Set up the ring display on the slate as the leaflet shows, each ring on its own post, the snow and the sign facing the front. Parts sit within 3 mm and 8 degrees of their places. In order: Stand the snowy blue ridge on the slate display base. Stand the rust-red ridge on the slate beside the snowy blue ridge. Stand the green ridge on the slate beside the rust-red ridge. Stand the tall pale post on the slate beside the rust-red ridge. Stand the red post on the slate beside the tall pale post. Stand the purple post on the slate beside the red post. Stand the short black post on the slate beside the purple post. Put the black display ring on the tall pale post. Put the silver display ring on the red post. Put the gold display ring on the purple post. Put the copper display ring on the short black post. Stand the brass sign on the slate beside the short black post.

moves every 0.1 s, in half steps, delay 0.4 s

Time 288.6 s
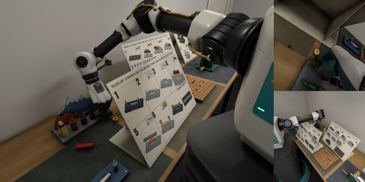C531 R459604385481597516570525433000t516541624i517554625m506545563r490543556l478542551e512515414

R489498506478504477500
R487498505476504479500
R490500508472504488500
R496502509470502498500
R504502509479502502500
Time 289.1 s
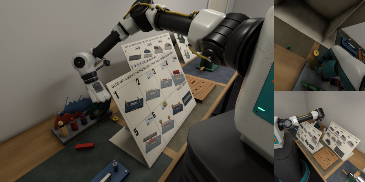C531 R459604385492599508570511430000t516541624i517554625m506545563r490543556l478542551e504511408

R507500506489500504500
R506500501
R504502499
R502504498
R502504498
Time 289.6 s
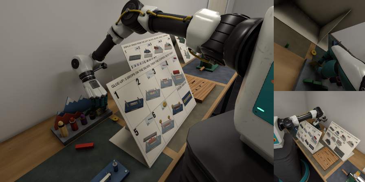C531 R457605386499599487569492428000t516541624i517554625m506545563r490543556l478542551e501514406

hold
hold
Rt501508498i501491497
Rt500503499i500496499
Rt500499500i500501500
